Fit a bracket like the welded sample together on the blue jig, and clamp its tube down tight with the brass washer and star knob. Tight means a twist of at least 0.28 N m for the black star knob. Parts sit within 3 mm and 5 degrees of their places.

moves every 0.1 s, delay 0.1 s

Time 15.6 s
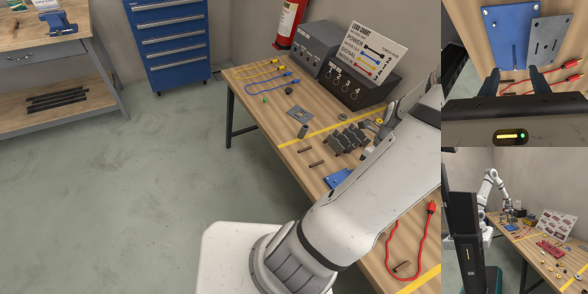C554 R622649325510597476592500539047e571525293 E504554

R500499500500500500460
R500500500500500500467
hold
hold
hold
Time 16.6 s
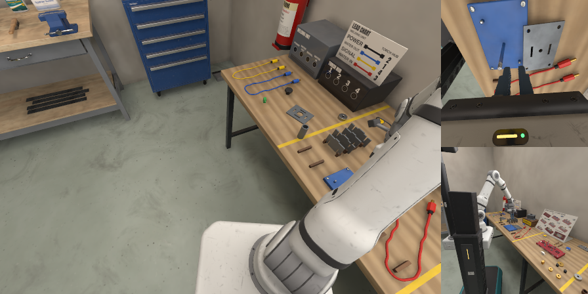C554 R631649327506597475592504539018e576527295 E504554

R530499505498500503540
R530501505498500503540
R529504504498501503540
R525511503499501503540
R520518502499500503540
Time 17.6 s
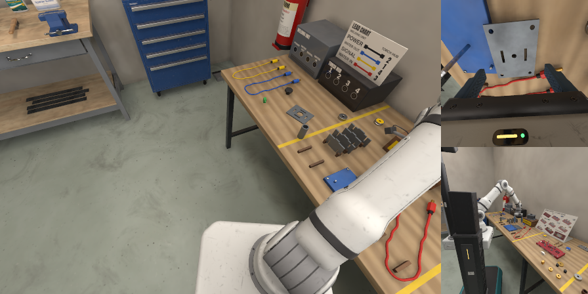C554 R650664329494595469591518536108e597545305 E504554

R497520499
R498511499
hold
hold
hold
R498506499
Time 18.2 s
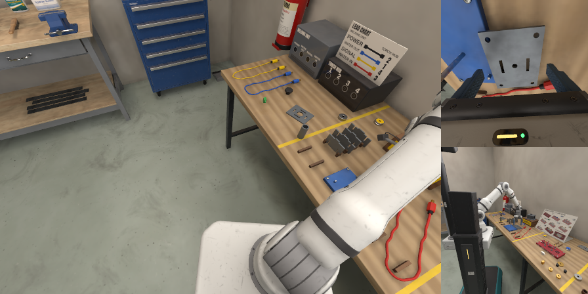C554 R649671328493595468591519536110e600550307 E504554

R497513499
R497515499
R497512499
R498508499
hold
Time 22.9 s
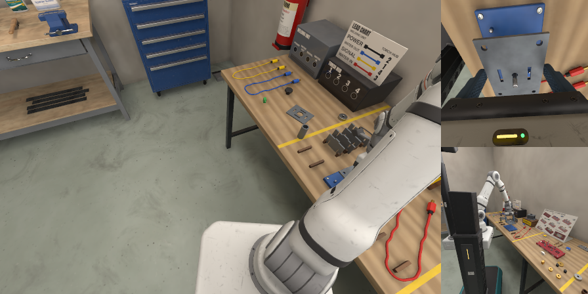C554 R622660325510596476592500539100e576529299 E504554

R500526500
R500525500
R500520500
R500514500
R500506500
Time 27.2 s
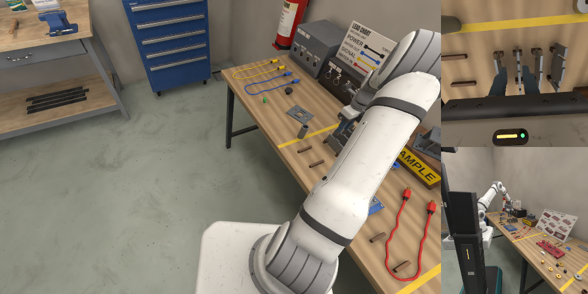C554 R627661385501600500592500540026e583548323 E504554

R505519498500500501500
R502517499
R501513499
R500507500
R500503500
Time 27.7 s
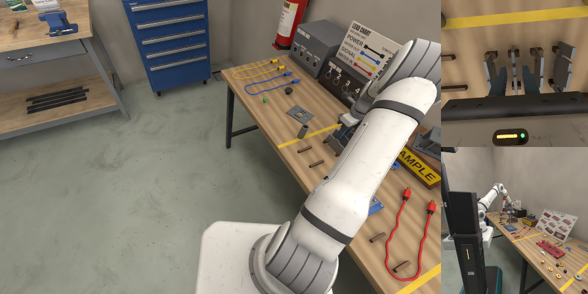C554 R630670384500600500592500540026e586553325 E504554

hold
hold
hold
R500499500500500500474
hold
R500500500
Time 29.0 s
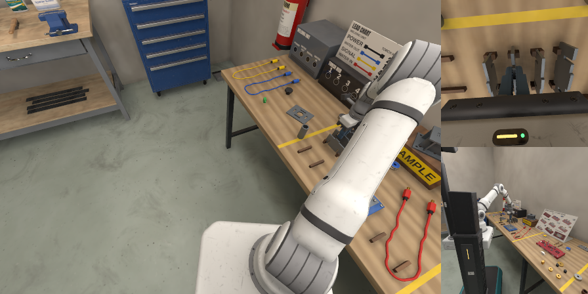C554 R630670384500600500592500540005e587553325 E504554

R500457499
R499449497
R498446493
R496447485500501500500
R494455472
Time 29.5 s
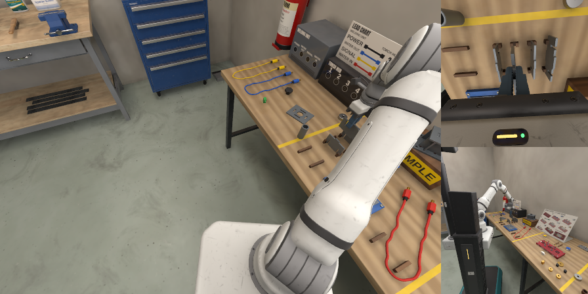C554 R629649383500600500592500540005e581543318 E504554

R491465461
R489477453
R487486449
R487492447
R487495446
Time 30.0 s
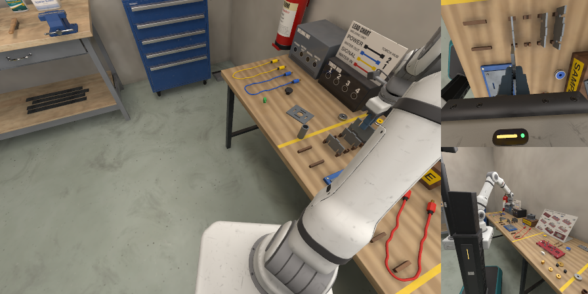C554 R625633362500600501592500539005e572528300 E504554

R486496445
R486496446
R488498451
R490504457
R493516468
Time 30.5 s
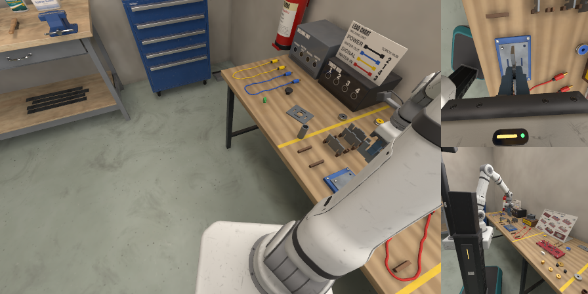C554 R618631335500600501592500539005e561519282 E504554

R495529480
R498542491
R500549498
R500548500
R500543500
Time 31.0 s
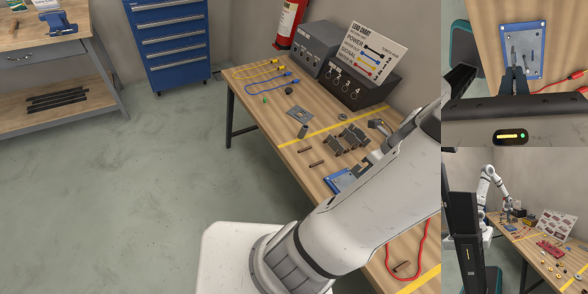C554 R615648325499600500592500539005e567521284 E504554

R500533500
R500523500
R500511500
R499503500
hold
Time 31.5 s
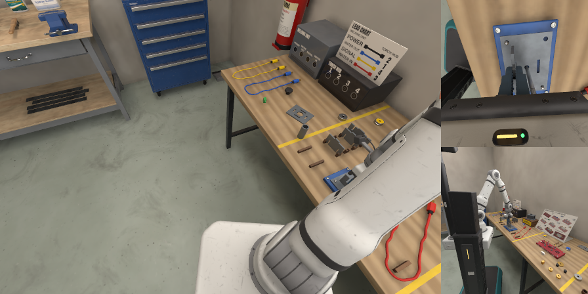C554 R615664325500600500592500539005e576527292 E504554

hold
R500500500
R500500501
R500501501
R500501500
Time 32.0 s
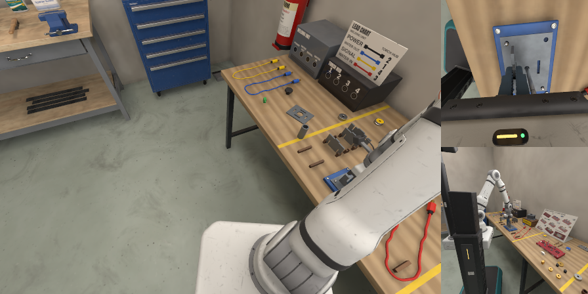C554 R615664325500600500592500539005e577527293 E504554

R500502500
R500502500
R500503500
R500504500
R500503500
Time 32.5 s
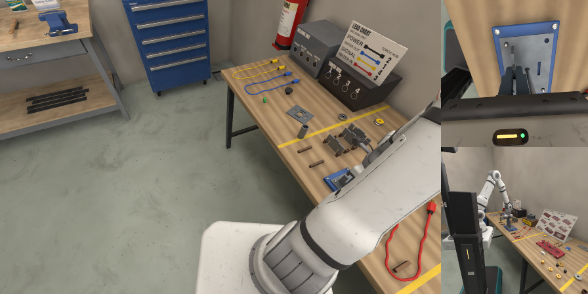C554 R615666325500600500592500539005e578528294 E504554

hold
hold
R500502500500500500511
hold
hold
hold
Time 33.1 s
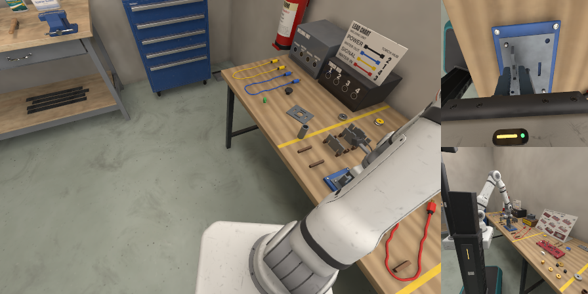C554 R615667325500600500592500539016e578528294 E504554

hold
hold
R500487500
R500472499
R499458499
R500452500500500500510
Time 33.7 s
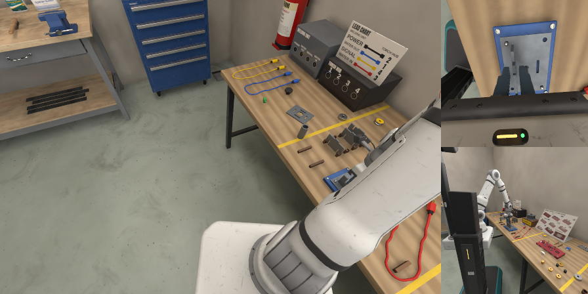C554 R615661325500600500592500539016e575526291 E504554

R502455505
R506463512
R513477525
R519490536
R523499544
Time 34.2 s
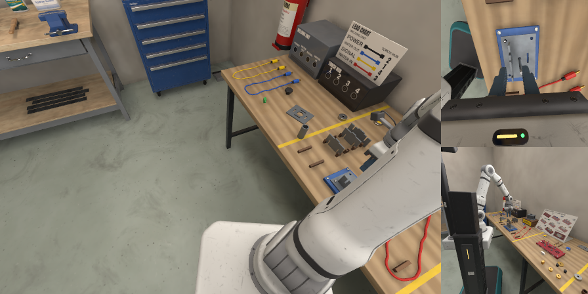C554 R618641331500600500592500539026e565520285 E504554

R525502548
R526503550
R526504550
R526504550
R526504549
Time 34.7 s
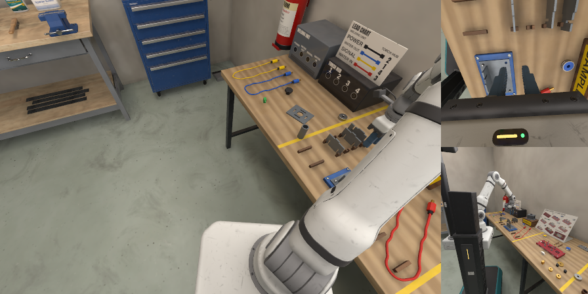C554 R631641355499600500592501539026e577530300 E504554

R526504549
R525505549
R525511548
R523519544
R518528534
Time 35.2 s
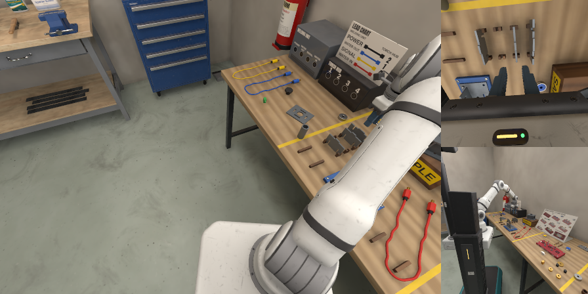C554 R645645382499600500592501539026e589548318 E504554

R513533523
R507530512
R503523505
R501512501
R500504500
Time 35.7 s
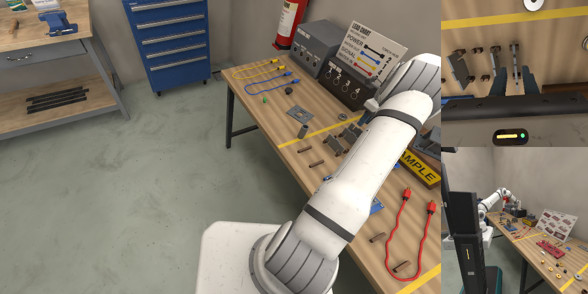C554 R650659393499600500592501539026e595564327 E504554

hold
hold
R500510500
R500520500
R500524500
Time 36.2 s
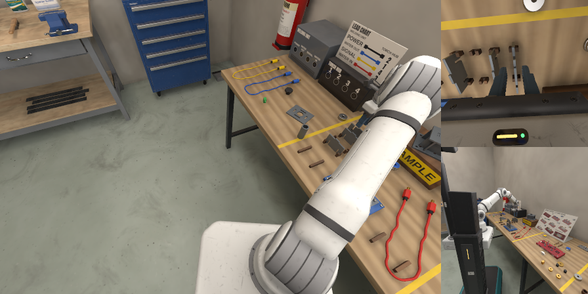C554 R651662393500600500592500539026e596565328 E504554

R501520500
R500512500
R500505500
hold
hold
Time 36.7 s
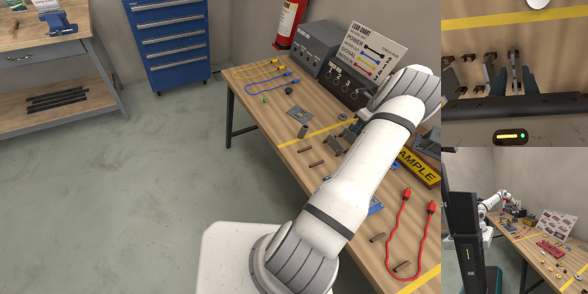C554 R650670393500600500592500539026e597569329 E504554

hold
R500500500500499500474
hold
hold
hold
hold
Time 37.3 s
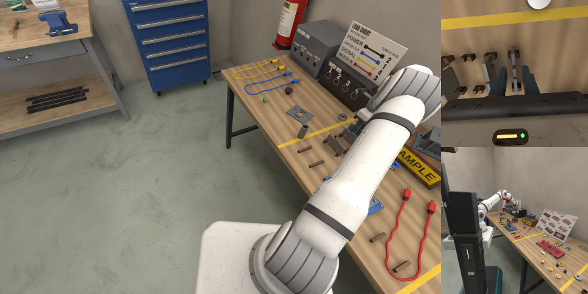C554 R650671393500600500592500540026e597569330 E504554

hold
hold
hold
hold
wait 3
R500486500
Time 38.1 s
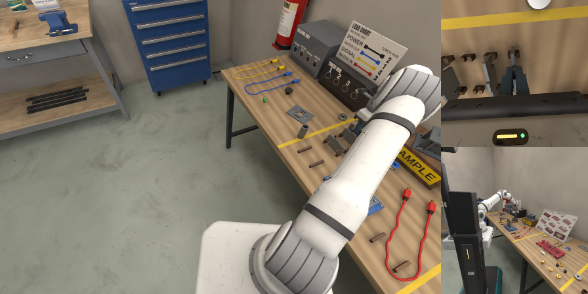C554 R650671393500600500592500540005e597569330 E504554

R500470500
R500454499
R499447497
R497444491
R493446482
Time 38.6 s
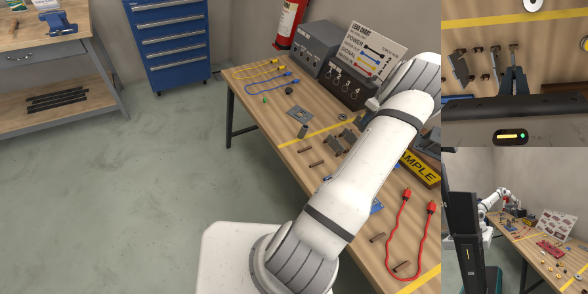C554 R650654393500600500592500540005e594561326 E504554

R488455469
R485467459
R482479451
R480488447499501500500
R479494446
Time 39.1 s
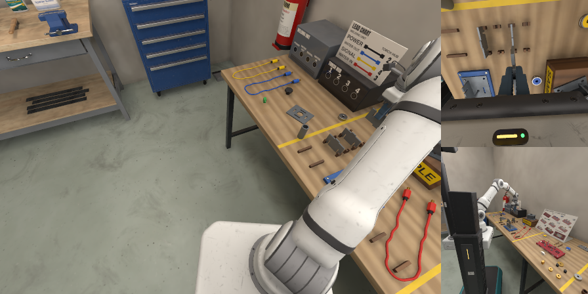C554 R644633376500600501592500540005e585541311 E504554

R479496446
R480496445
R480496446
R481497449
R483501453
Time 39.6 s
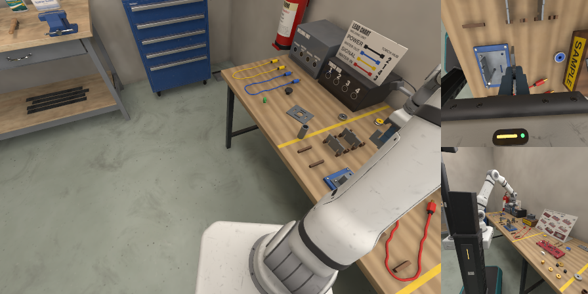C554 R633631347500600501592500539005e573525293 E504554

R487512464
R491525476
R496540489
R499550496
R500551500
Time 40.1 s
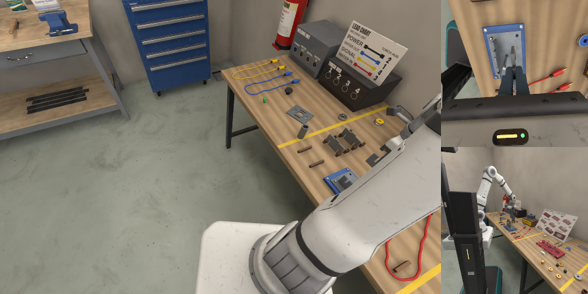C554 R627641330500600500592500539005e571522286 E504554

R500546501
R500535500
R500525499
R500512500
hold
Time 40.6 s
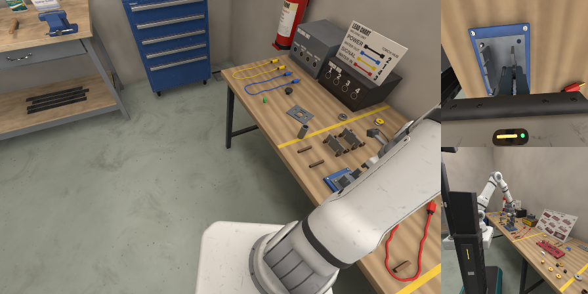C554 R627663330500600500592500539005e582530295 E504554

R500499500
hold
hold
R500500500
hold
R500501500
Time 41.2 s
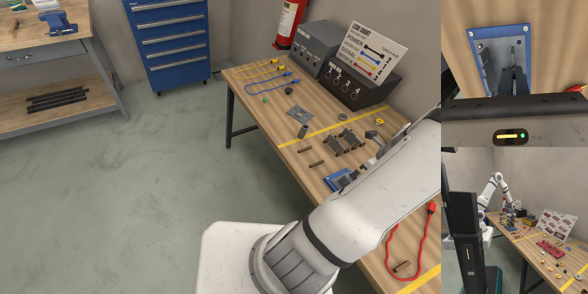C554 R627664330500600500592500539005e583531295 E504554

R500501500
R500502500
R500502500
R500503500
R500504500
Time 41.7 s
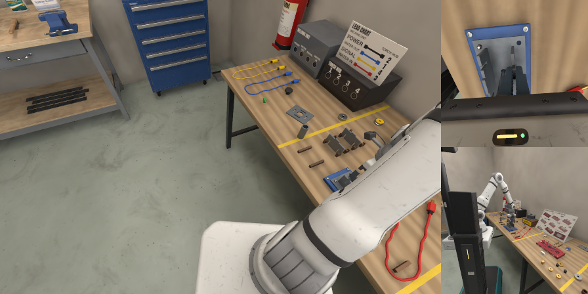C554 R627666330500600500592500539005e583531296 E504554

R500503500
hold
hold
R500501499500500500511
hold
R500501500
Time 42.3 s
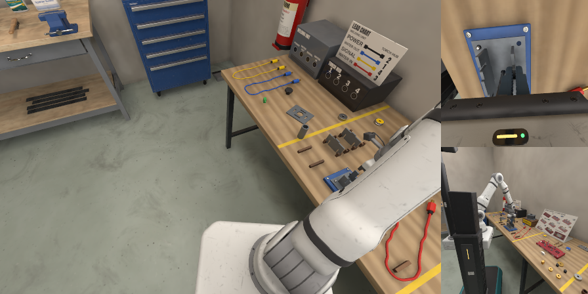C554 R627666330500600500592500539007e584532297 E504554

hold
hold
hold
R500488500
R500474499
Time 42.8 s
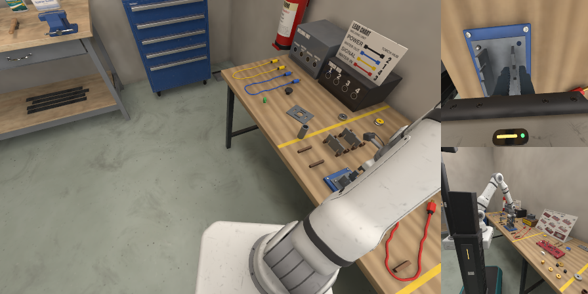C554 R627666330500600500592500539016e584532297 E504554

R500461499
R499455500500500500510
R499456504
R498462509
R498475521
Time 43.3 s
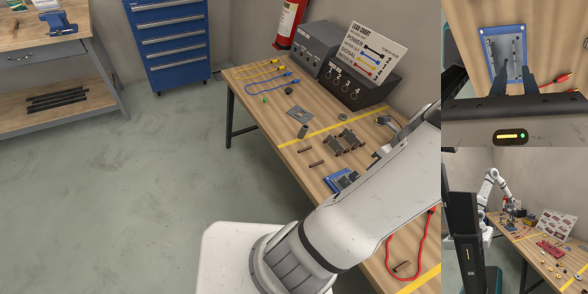C554 R627646331500600500592500539026e574524289 E504554

R496488532
R494498543
R494503549
R493506552
R493509552
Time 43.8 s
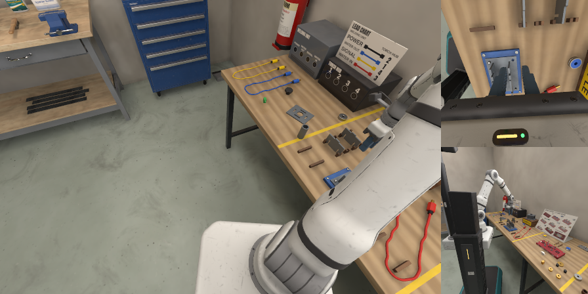C554 R624642351500600499592500539026e572526296 E504554

R494515549
R495523543501499500500
R496529533
R497532522
R499528511
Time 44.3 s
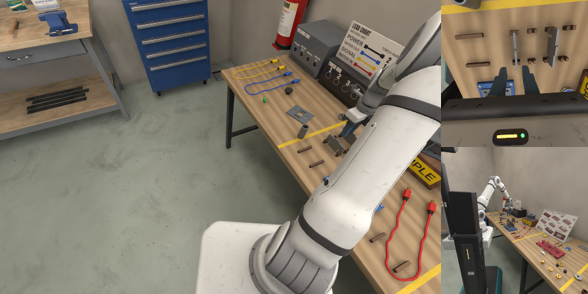C554 R621653373500600499592500540026e577537312 E504554

R500522504
R500511501
hold
R500500499
R500500499
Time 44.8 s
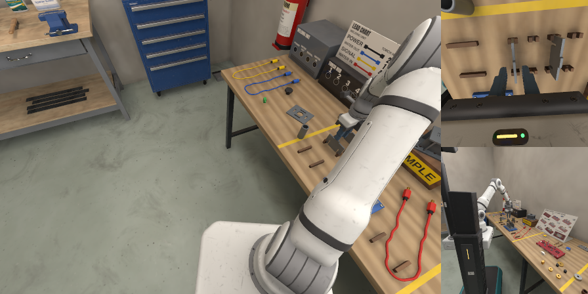C554 R621660376500600500592500540026e579542317 E504554

R500502500
R500510500
R500519500
R500523500
R500520500
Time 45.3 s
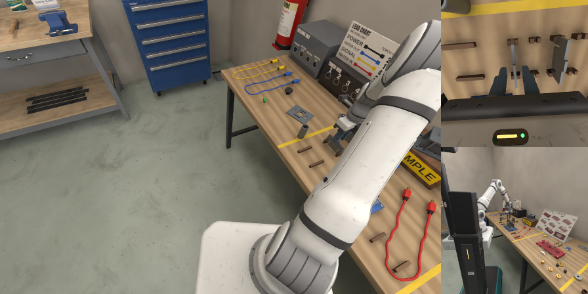C554 R621666375500600500592500540026e581543319 E504554

R499512500
R500505500
hold
hold
hold
R500499500500501500474
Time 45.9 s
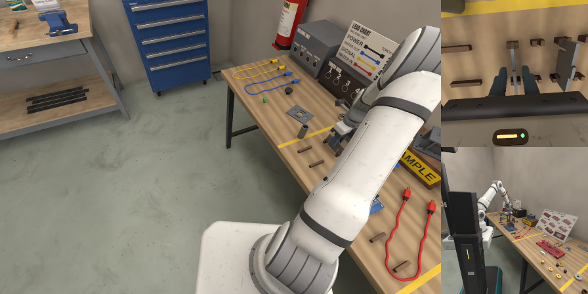C554 R621671375500600500592500540026e582546321 E504554

hold
R500500500500500500500
hold
hold
hold
